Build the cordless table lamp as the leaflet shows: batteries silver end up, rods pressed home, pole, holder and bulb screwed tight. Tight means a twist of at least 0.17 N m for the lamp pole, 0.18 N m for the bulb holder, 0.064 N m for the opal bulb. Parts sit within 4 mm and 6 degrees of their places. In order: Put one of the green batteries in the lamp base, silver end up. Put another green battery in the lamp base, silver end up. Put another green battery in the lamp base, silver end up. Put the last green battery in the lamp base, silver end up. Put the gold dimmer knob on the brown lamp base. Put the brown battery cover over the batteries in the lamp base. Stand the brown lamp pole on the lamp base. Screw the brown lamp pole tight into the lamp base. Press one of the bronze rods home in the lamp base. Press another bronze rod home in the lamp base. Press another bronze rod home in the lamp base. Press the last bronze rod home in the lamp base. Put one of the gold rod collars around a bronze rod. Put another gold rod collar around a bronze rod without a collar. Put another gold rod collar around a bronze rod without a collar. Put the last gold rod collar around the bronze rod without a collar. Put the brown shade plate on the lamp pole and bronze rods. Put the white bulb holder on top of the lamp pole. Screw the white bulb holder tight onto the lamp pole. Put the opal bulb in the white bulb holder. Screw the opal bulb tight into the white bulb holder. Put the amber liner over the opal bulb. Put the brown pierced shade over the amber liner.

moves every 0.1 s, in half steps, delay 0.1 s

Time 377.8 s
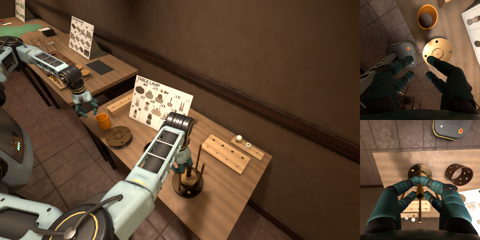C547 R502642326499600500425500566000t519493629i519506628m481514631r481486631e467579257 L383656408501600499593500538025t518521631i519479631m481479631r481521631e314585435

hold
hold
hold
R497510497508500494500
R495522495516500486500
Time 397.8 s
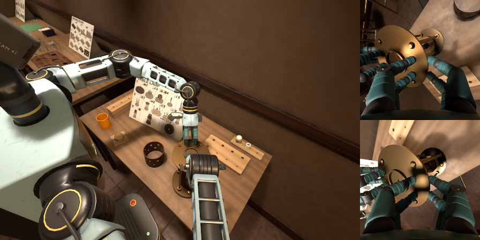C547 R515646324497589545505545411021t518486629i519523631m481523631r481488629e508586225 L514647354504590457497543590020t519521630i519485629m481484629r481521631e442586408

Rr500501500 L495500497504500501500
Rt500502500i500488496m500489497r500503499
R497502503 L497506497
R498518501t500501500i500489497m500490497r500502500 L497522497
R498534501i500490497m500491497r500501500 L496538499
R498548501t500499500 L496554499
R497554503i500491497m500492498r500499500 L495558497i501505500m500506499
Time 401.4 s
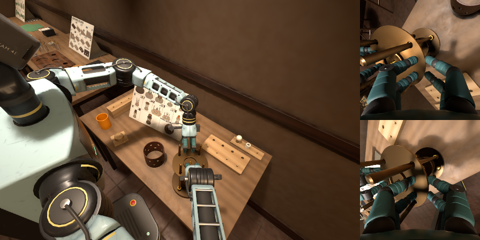C547 R516663323497589545505545411021t519484629i519521631m481521630r481485628e510589227 L514664356504591459497541591013t519517630i519488629m481488629r481518630e443594406

R496470499t500488501i500510500m500510500r500487502 L496476501t500512501i500484502m500484502r500511501
R498444500t500489501r500488502 L494452500i500486502m500485502r500510501
R498418500494500500500t500493501r500491501 L494424500504500501500i500490501
R498404500486498498500t500496501m500501501r500495501 L493410502510500501500t500503500
R498410500472498497500m500500501r500497501 L496412501522500502500i500497500m500497500
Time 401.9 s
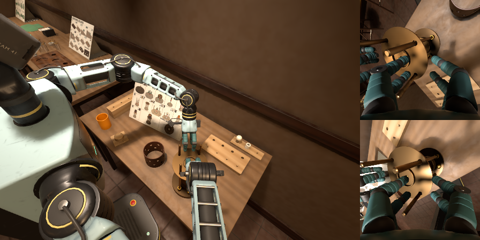C547 R516651323497591542506543410045t519470631i519531631m481531631r481471630e509587225 L514653357504592461496539592043t519530631i519471631m481471631r481530631e442588408

R500428492464500497500 L497426505532500502500
R512460468459500498500 L492450525536500503500
R526492440464500497500 L483476551536500503500
R538524415471500499500 L471506579528500503500
R548546403478500498500 L463530596520500503500
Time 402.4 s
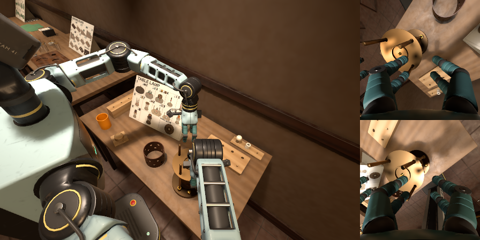C547 R519643316499598521506521402046t519469631i519531631m481531631r481469631e512584230 L513644362503598482496518598045t519531631i519470631m481469631r481531631e443577406

R557560399482500497500 L458546607514500502500
R566564405484500498500 L452550607512500501500
R579564411484500498500 L445552603510500501500
R589564418484500498500 L435552599512500501500
R594562425485500496500 L424552594512500503500
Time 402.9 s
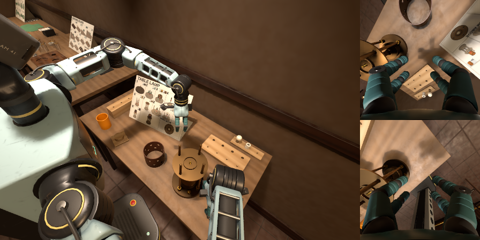C547 R533655296499600509506509401046t519469631i519531631m481531631r481469631e505587222 L504654385502600492496508600045t519531631i519470631m481469631r481531631e435578416

R592558433486500497500 L417550588512500503500
R578548446488500497500 L413548581510500502500
R557534461490500498500 L418544572510500501500
R535520478 L432536557508500502500
R517510490 L448526540506500501500e469498515
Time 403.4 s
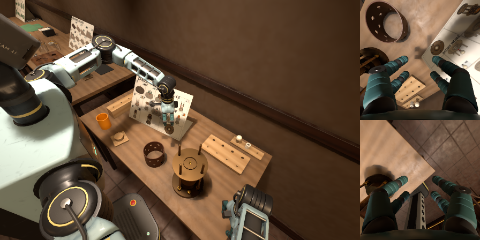C547 R549665283499600501506501400046t519469631i519531631m481531631r481469631e507588224 L487665403502600500496500600045t519531631i519470631m481469631r481531631e420580426

R505504495 L469514523e486500507
L482506512e491498504
L493502504502500500500
hold
hold
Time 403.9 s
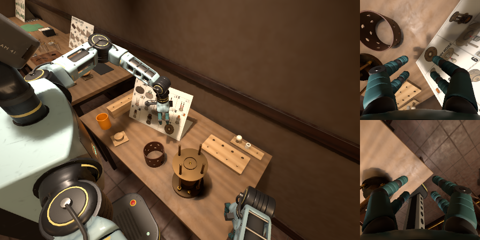C547 R551667282500600500506500400046t519469631i519531631m481531631r481469631e508589224 L482668408501600502496498600045t519531631i519470631m481469631r481531631e415579429

hold
hold
hold
R498498501 L496498501
R497498503
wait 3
B500500501
B501497507
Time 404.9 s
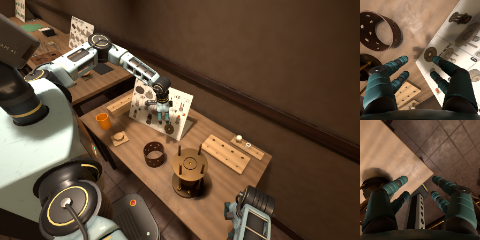C547 R551667283500600500506500400046t519469631i519531631m481531631r481469631e508589225 L482668408501600503496497600045t519531631i519470631m481469631r481531631e415579429

B502493516
B504489527
B506486537
B507482546
B508478554
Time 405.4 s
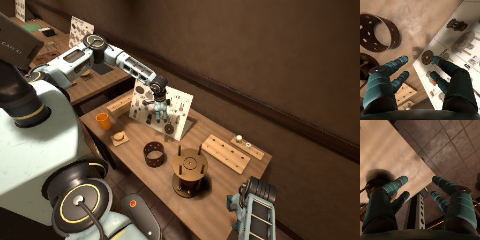C547 R556666291500600500514500401046t519469631i519531631m481531631r481469631e517589230 L478667411501600503489497599045t519531631i519470631m481469631r481531631e410579427

B510475562
B512473569
L498500500 B512472574
B513470578
B513469580
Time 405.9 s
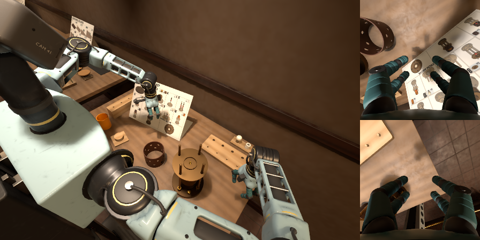C547 R570667323500600500539500408046t519469631i519531631m481531631r481469631e551589257 L463668418500600503463497593045t519531631i519470631m481469631r481531631e392579414

B514468582
B514468582
B513469580
B512470577
B512472573
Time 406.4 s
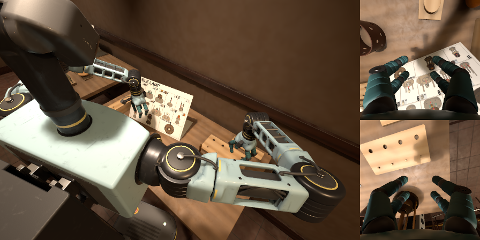C547 R575667358500600500562500422046t519469631i519531631m481531631r481469631e572589286 L446668421499600503439497580045t519531631i519470631m481469631r481531631e379579400

B511474567
B510476560
B509479553
B507483544
B505486535
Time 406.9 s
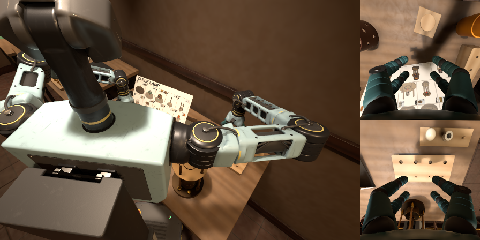C547 R570667392500600500580500440046t519469631i519531631m481531631r481469631e587589323 L430668420499600503421497562045t519531631i519470631m481469631r481531631e370579382

B503490525
B502494514
hold
hold
hold
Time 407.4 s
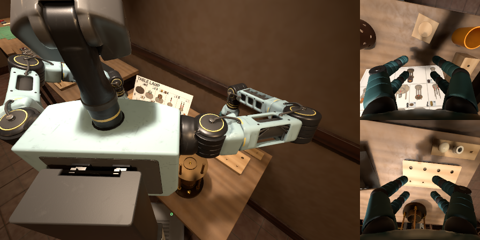C547 R568666400500600500584500446046t519469631i519531631m481531631r481469631e588589330 L426668419499600503417497556045t519531631i519470631m481469631r481531631e369579378

R511506497498492501500t500504500i500497500m500496500r500504500
R526516494496484501500t500505500i500495500m500495500r500505500
R544530491491474502500t500505500m500495500r500505500
R557540488489464503500t500501500i500499500m500498500r500502500
R564546483486458505500t500504499i500494499m500493498r500507498
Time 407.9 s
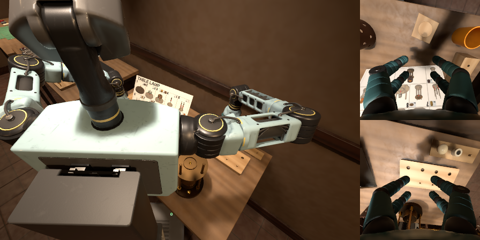C547 R573670398499600496589499454037t519474631i519527631m481526631r481474631e588589331 L426668419499600502418497557045t519531631i519470631m481469631r481531631e369579378

R570546483486456505500t500501500i500498500m500499500r500501500
R570546483487456503500t500503499i500496499m500495499r500505499
R570544485489456503500t500499501i500500501m500502501r500498501
R570546485487454501500t500499500m500502500
R570546485488454499500
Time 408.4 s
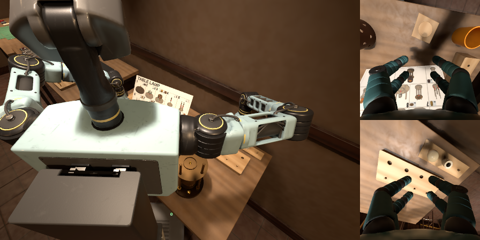C547 R588680395498599485599500485033t519476631i519524631m481523631r481477631e587592336 L426668419499600503418497557045t519531631i519470631m481469631r481531631e369579378

R569546482486454497500r500499500
R569546482486456497500
R566546484486456497500
R562544485488458497500
R552536489490464498500
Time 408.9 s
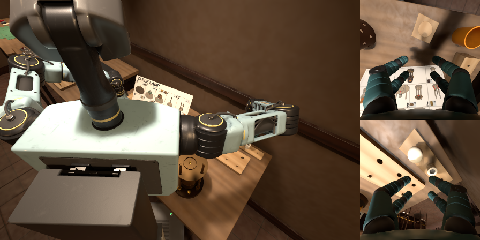C547 R604691392505597475598500519034t519475631i519525631m481525631r481475631e583597344 L426668419499600503418497557045t519531631i519470631m481469631r481531631e369579378

R540526490493474496500
R524516494497484497500
R509508496499490498500
R502502499
hold
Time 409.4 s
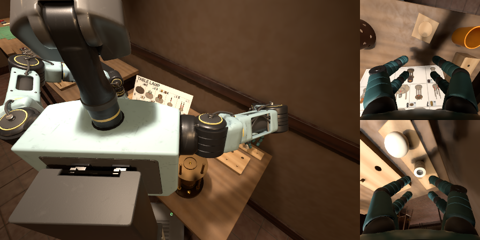C547 R611696390510596472594500534034t519475631i519525631m481525631r481475631e581600347 L426668419499600503418497557045t519531631i519470631m481469631r481531631e369579378

hold
hold
R497510495
R497524495
R495534495
R497534497
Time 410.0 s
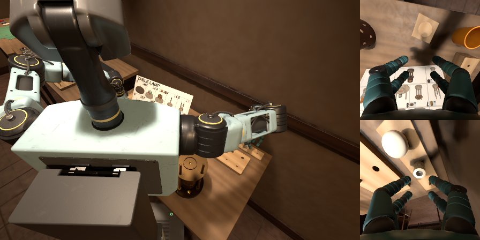C547 R611698390510596472594500535034t519475631i519525631m481525631r481475631e580601347 L426668419499600502418497557045t519531631i519470631m481469631r481531631e369579378

R497526497
R499514498
hold
R499498498500500500500
hold
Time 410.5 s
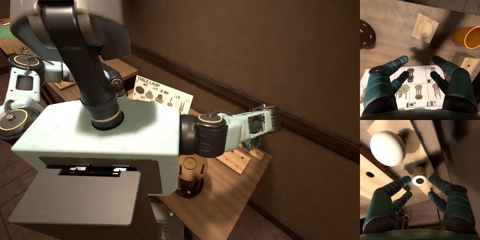C547 R611703390510596472594500535034t519475631i519525631m481525631r481475631e578605350 L426668419499600502418497557045t519531631i519470631m481469631r481531631e369579378

hold
hold
Rt500511500i500488500m500489500r500512500
hold
Rt500503500i500497499m500497500r500503499
Rt500502498i500493496m500496498r500504497
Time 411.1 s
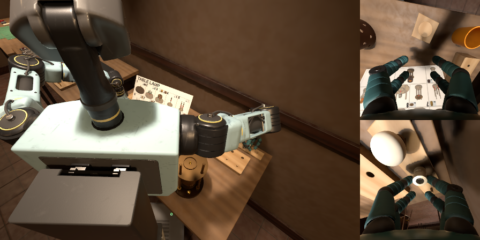C547 R611703390510596472594500535023t519481632i519520632m481517631r481484631e578605350 L426668419499600502418497557045t519531631i519470631m481469631r481531631e369579378

Rt500507496i500485493m500490495r500510495
Rt500512495i500480492m500484493r500516493
R499488498i500482493
R499468498t500512496i500481493m500492497r500508497
R485446492e524458477
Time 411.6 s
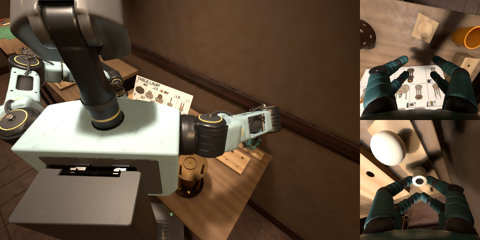C547 R611702390510595472594500535021t519481630i519518630m481507626r481494626e578605350 L426668419499600502418497557045t519531631i519470631m481469631r481531631e369579378

R461430484
R431428472
R410434465
R408444464
R424458468
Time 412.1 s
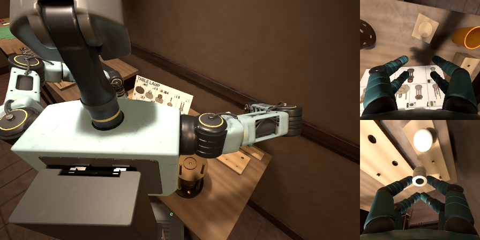C547 R598688385511596473594499535021t519481630i519518631m481507627r481494626e586593337 L426668419499600502418498557045t519531631i519470631m481469631r481531631e369579378

R446474478
R468486488
hold
R493496496
hold
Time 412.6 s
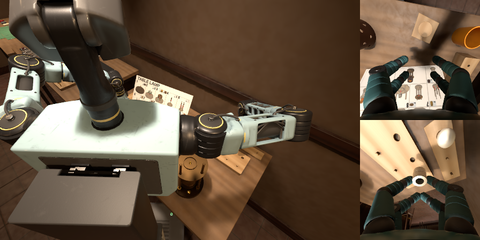C547 R591685383510596472594500535021t519481630i519518631m481507627r481494626e587592333 L426668419499600502418497557045t519531631i519470631m481469631r481531631e370579378

hold
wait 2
B497500500
B488499500
B476497500
B463496500
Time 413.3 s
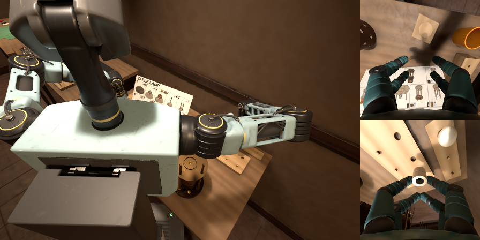C547 R591685381510595472594500535021t519481630i519518631m481507627r481494626e588592328 L426668417499600502418498557045t519531631i519470631m481469631r481531631e370579373

B452495499
B443494499
B438494499
B436494499
B437494499
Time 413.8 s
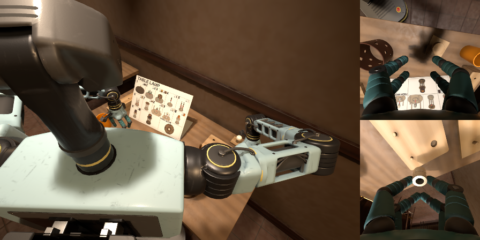C547 R593684354510596472594500534021t519481630i519518631m481507627r481494626e590592304 L429667391499600503418497557045t519531631i519470631m481469631r481531631e372579350

B440494499
B446494499
B455495500
B467496500
B479498500
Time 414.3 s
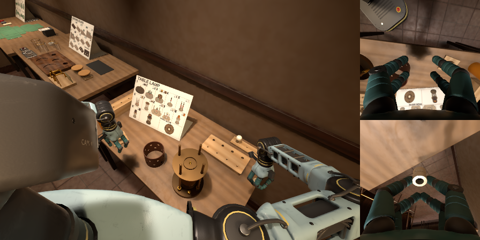C547 R596684322510596472594500534021t519481630i519518631m481507627r481494626e593592272 L432667359499600503418497557045t519531631i519470631m481469631r481531631e375580318

hold
hold
hold
hold
hold
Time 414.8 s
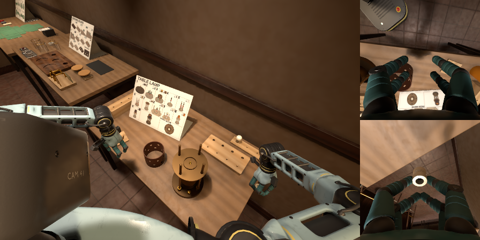C547 R596685320510595472594500534021t519481630i519518631m481507627r481494626e593592270 L432668357499600502418498557045t519531631i519470631m481469631r481531631e375579316

hold
hold
hold
R496496501500498500500
R484488506500488500500
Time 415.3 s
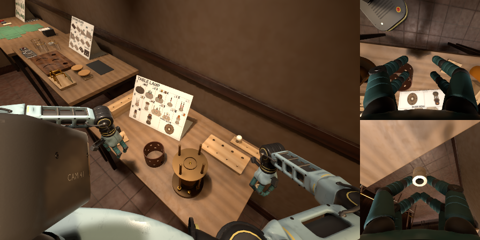C547 R596684319510595472594500534021t519481630i519518631m481507627r481494626e593592269 L432668356499600502418497557045t519531631i519470631m481469631r481531631e375579315

R470476513500474500500
R444456525500456500500
R423442536500440500500
R409434543500430500500
R404434546500426500500
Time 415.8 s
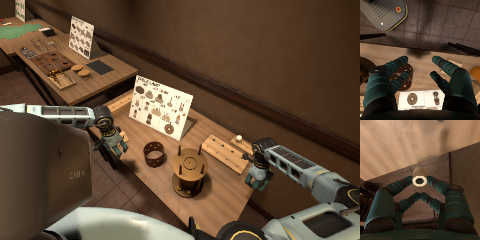C547 R589678323516596475584500554021t519481630i519518631m481507627r481494626e593591270 L432668356499600503418497557045t519531631i519470631m481469631r481531631e375579315

R404434546500424500500
R404434544500424500500
R405434540500424500500
R403432533500424500500e482480547
R400430528500424500500
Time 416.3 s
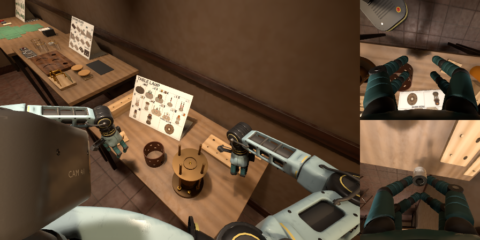C547 R567663335528596490536500593021t519481630i519518631m481507627r481494626e590588280 L432668356499600502418497557045t519531631i519470631m481469631r481531631e375579315

R399430522500426500500
R400432513498426500500
R399432507498424500500
R398432505500424500500
R396434504500424502500
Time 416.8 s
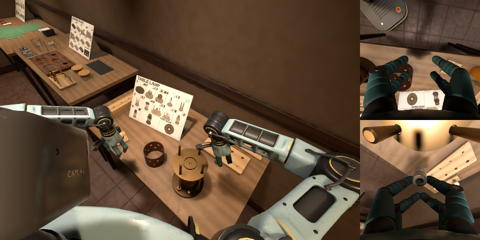C547 R547650341530595504486500599021t519481630i519518631m481507627r481494626e586584287 L432668356499600502418497557045t519531631i519470631m481469631r481531631e375579315

R396434502500424502500
R396436502500426502500
R404452502500432500500e462472542
R419476502500440500500
R449524499500460500500
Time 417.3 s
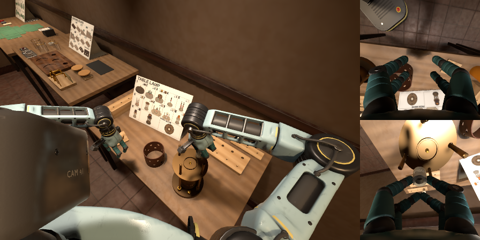C547 R523636343522595520432500573021t519481630i519518631m481507627r481494626e578578297 L431668356499600502418497557045t519531631i519470631m481469631r481531631e375579315

R478564498500480502500
R496580499
R500570498
R500546498
R501526496
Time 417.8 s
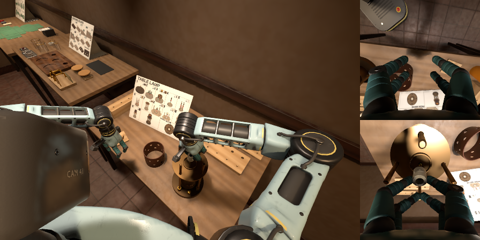C547 R518647343519596523423500564021t519481630i519518631m481507627r481494626e576582300 L432668356499600502418498557045t519531631i519470631m481469631r481531631e375579315

hold
hold
R500500498
hold
hold
hold
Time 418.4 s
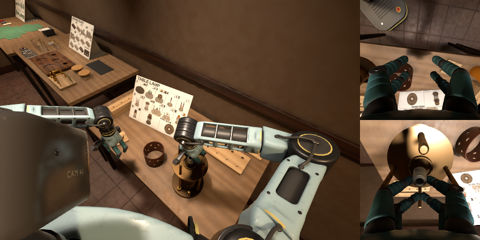C547 R518650343519596523423500564021t519481630i519518631m481507627r481494626e577583300 L431668356499600502418498557045t519531631i519470631m481469631r481531631e375579315

hold
R501500502
R502502507498500501500
R500508506
R500510502
R500512500
R500512498
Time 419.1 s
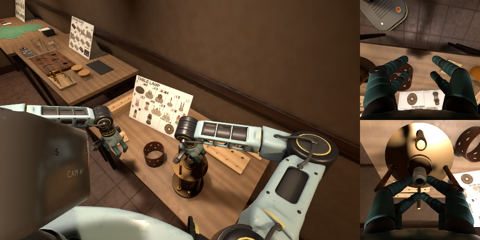C547 R518651345518596522423500564021t519481630i519518631m481507627r481494626e576584300 L432668356499600502418498557045t519531631i519470631m481469631r481531631e375579315

R500512498
R499514496
R499514496
R499514498
R500510498
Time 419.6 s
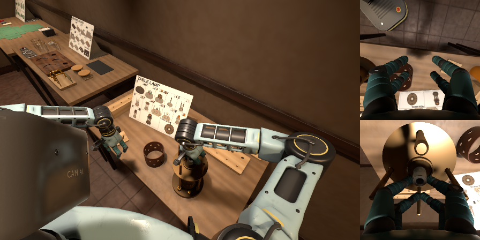C547 R518654344518596522423500564021t519481630i519518631m481507627r481494626e576585300 L431668356499600502418498557045t519531631i519470631m481469631r481531631e375579315

R500498498
hold
hold
hold
hold
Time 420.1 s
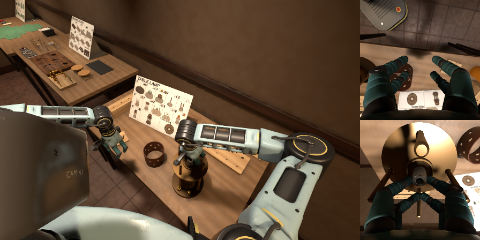C547 R518655344518596522423500564020t519481630i519518631m481507627r481494626e576585300 L431668356499600502418498557045t519531631i519470631m481469631r481531631e375579315

hold
R500500498500502500500
R500500498500514500500
R503500497500530500500
R504500493500556500500
R506500491500578500500
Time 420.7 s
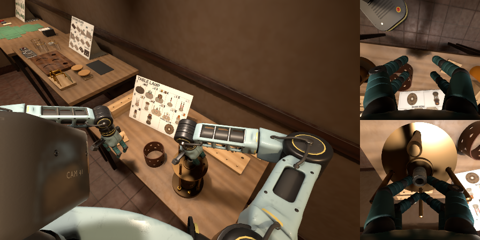C547 R519655344521596518434500575020t519481630i519518631m481507627r481494626e575586301 L431668356499600503418498557045t519531631i519470631m481469631r481531631e375579315

R505500487500604500500
R504500485500624500500
R503500482500634498500
R499500481500638498500
R494500482500640498500e487512509
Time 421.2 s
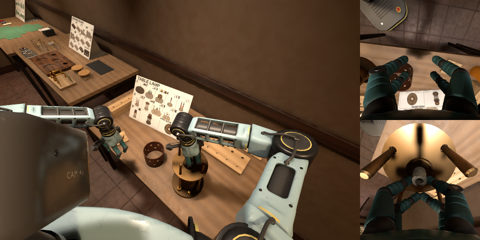C547 R521655340528596495516500599020t519481630i519518631m481507627r481494626e571589305 L432668356499600503418497557045t519531631i519470631m481469631r481531631e375579315

R492502483500640500500e498508501
R489502485500640500500
R487502486500640500500
R484500490500640500500
R483500494500640500500
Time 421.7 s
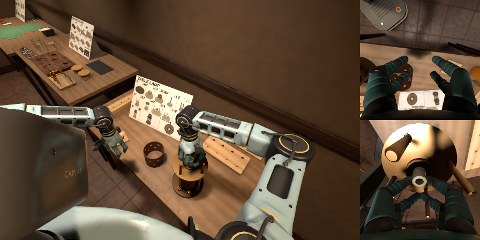C547 R518655336510596474593500536020t518481630i519518631m481507627r481494626e572591304 L431668356499600503418498557045t519531631i519470631m481469631r481531631e375579315

R483500496500640500500
R482500499500640500500
R483500504500640500500e533498467
R483500508500640500500
R487500511500640500500
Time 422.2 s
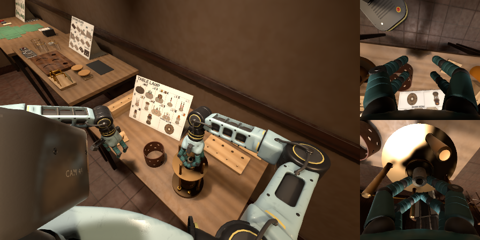C547 R513655336483596478578499438020t518481630i519518631m481507627r481494626e578592297 L431668356499600502418498557045t519531631i519470631m481469631r481531631e375579315

R488500514502640500500
R492500515502640500500
R496500515502640500500
R498500516500640502500
R502500515500640502500e513494483
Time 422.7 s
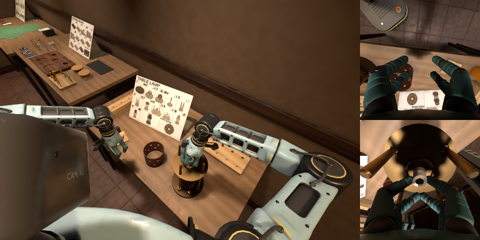C547 R511655340473596501496500400020t519481630i519518631m481507627r481494626e583592291 L431668356499600502418498557045t519531631i519470631m481469631r481531631e375579315

R507500514500640502500
R509500513502640500500
R512500509502640500500
R515500508502636500500
R514500503502618500500e481506526
